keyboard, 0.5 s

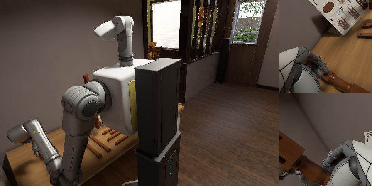R -347 510 1012, -38 29 -88, -92 -19 34, 31, tips 14 25 134, 25 72 135, 7 72 135, -11 74 131. L -631 673 769, 0 100 0, 24 0 -97, 59, tips 12 -13 134, 25 -88 135, 6 -88 135, -11 -89 131. Base. Camera 1411, -2 39 92, 100 4 0

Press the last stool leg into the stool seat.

R> d38 r21 w89 k13 e9 l1 x15
